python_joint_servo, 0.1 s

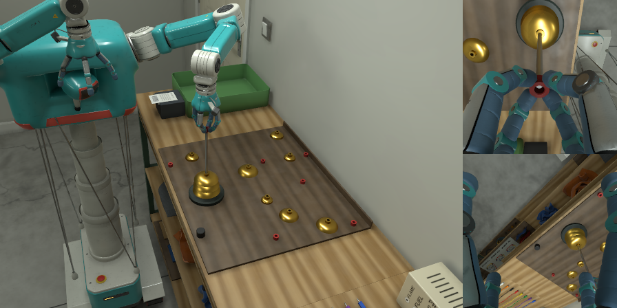R joints 113 16 -50 74 106 -115 0, 351 51 454, 0 0 -100, 0 100 0, 126, tips 0 -73 123, 72 0 123, 0 72 123, -72 0 123. L joints 103 83 -96 104 -70 83 -6, 438 369 286, 0 0 -100, 71 -70 0, 12, tips 0 13 123, 13 0 123, 0 -13 123, -12 0 123. Torso joints 533. Base. Camera 1483 41 998, -75 30 -60, 34 94 3
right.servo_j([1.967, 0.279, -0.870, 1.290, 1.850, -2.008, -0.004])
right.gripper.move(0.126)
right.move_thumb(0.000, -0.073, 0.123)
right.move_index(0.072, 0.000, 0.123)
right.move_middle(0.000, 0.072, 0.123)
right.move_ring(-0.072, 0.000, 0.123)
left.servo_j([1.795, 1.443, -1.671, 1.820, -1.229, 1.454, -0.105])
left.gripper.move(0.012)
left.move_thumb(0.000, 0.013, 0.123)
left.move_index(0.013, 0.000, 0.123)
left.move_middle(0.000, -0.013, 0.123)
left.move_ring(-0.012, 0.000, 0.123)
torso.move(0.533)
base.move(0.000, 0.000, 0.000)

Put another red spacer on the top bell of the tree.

right.servo_j([1.968, 0.277, -0.871, 1.287, 1.850, -2.008, -0.005])
left.servo_j([1.747, 1.479, -1.654, 1.802, -1.171, 1.395, -0.172])
left.gripper.move(0.000)
left.move_thumb(0.000, 0.005, 0.119)
left.move_index(0.000, 0.001, 0.116)
left.move_middle(0.000, -0.001, 0.116)
left.move_ring(0.001, 0.001, 0.116)
base.move(0.000, 0.000, 0.001)
